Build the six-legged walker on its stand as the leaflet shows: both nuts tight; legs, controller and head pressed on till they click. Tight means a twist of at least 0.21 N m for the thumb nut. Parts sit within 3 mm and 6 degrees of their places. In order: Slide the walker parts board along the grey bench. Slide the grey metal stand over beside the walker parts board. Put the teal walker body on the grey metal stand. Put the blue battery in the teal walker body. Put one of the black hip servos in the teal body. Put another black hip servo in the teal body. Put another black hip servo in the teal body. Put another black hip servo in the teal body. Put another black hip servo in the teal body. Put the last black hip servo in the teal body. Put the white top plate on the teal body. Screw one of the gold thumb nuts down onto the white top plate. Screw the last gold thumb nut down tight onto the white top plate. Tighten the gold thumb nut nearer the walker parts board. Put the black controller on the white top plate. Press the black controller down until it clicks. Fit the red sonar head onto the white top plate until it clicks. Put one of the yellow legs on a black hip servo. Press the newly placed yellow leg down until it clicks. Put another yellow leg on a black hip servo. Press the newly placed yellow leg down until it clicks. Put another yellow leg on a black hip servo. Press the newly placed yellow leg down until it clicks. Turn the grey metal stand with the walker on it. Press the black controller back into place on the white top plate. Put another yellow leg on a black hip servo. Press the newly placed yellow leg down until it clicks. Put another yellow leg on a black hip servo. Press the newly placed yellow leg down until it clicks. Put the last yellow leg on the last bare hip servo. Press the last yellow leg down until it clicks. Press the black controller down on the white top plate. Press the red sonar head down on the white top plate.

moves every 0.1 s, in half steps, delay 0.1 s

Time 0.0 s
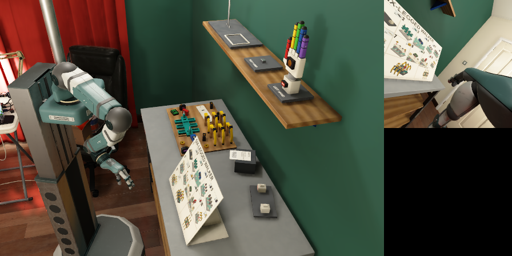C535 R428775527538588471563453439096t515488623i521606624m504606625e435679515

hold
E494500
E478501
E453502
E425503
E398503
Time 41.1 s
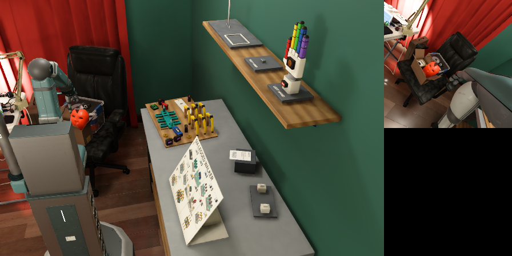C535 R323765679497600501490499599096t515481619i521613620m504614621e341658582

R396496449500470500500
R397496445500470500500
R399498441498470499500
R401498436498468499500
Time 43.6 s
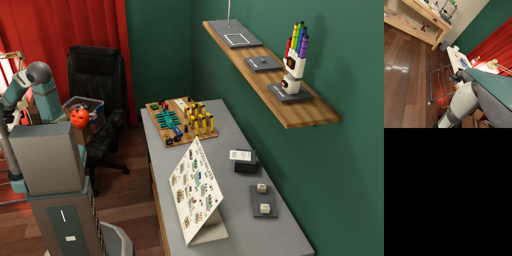C535 R252764612500600500410500544096t515481619i521613620m504614621e343658572

B491500501
B486500502
B482500503
B478500503
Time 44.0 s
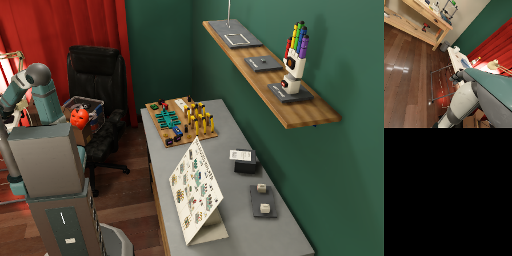C535 R253764607500600500410500544096t515481619i521613620m504614621e344658568

B473500504
B468500505
B464500505
B460500506
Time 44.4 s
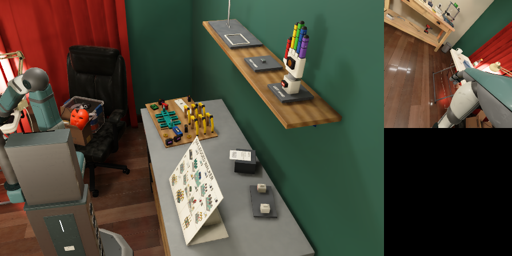C535 R254764594500600500410500543096t515481619i521613620m504614621e345658557

B456500507
B452500507
B448500507
B445499508
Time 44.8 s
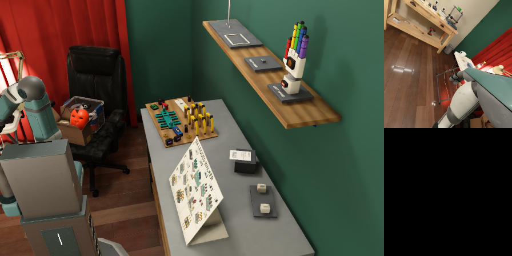C535 R256764573500600500409500541096t515481619i521613620m504614621e348658539

B442499509
B439499508
B437500508
B434499508
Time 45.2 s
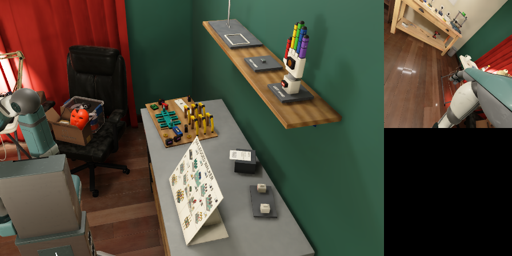C535 R260764545500600500408500538096t515481619i521613620m504614621e352658514

B431499510
B429499509
B428499509
B427499510
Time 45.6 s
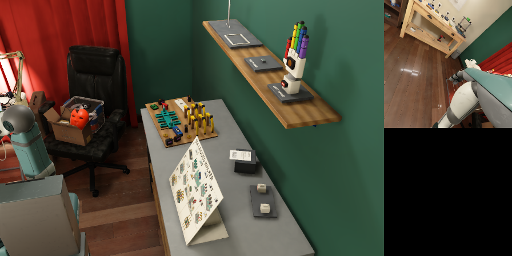C535 R265764514500600500407500536096t515481619i521613620m504614621e358658486

B426499510
B425499510
B423499510
B423499510
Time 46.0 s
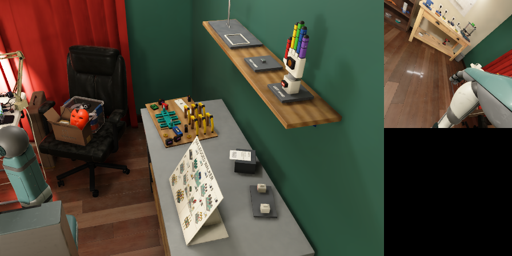C535 R271764479500600500406500533096t515481619i521613620m504614621e365658455

B423499510
B424499510
B425499510
B426500510
